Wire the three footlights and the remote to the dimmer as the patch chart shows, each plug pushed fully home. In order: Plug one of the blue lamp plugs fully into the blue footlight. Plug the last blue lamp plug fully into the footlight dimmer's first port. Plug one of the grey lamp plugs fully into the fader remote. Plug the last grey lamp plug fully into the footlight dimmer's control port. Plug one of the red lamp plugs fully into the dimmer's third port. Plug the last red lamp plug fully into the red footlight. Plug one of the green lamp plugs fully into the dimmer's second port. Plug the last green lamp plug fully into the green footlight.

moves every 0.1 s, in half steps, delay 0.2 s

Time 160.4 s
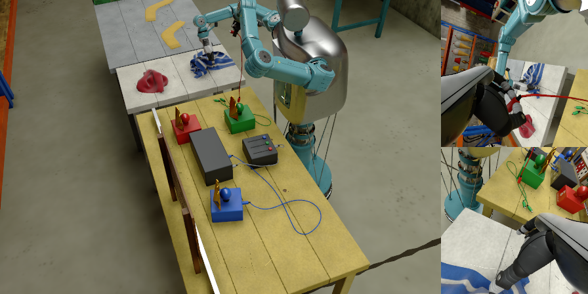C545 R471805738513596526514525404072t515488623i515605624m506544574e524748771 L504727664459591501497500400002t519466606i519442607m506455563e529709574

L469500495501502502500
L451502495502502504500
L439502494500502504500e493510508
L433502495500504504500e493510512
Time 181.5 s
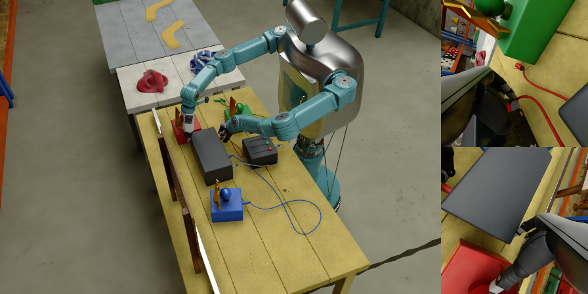C545 R445809587473585546499547412066t515488623i522595627m506544574e493752646 L486829589463592487534500406000t519461605i519447608m506455563e552750525

Ri496507498 L502502504t500497498i501503496m500500502
L501502502t499506502i499492499m500501507
Ri499503499 L501502502t499509501i498488500m500503508
R500488500 L500492500t499510502i498487501m500501509
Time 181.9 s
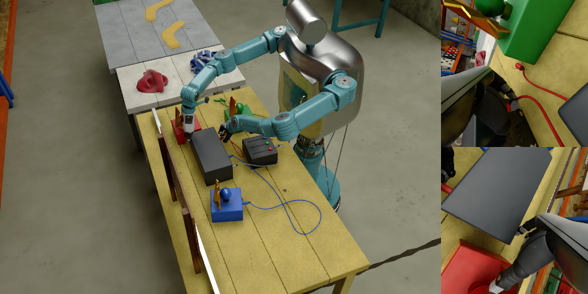C545 R445809587473585546499547412069t515488623i517601625m506544574e493752646 L486829589463592487534500406000t518461605i519448608m506455563e552750525

R500466500 L500472500t500508501i499492501
R505446506499502498500e492468515 L504452494501500497500t500504500i500498500
R518438518496504493500 L510438484503502492500t500501500
R533438535495504485500 L517432472506502484500i500501500
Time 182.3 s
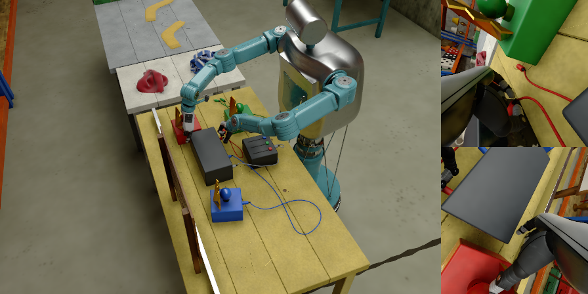C545 R445805587472585546499547412071t515488623i516605624m506544574e493750646 L486826590463592487534500406010t517470607i517434608m506457573e552748524

R546446553493508477500 L525430465506502477500
R552460561493510472500 L530428461509504473500
R553480559491510469500 L533426459510506471500
R550494553492510466500 L530430461508504471500
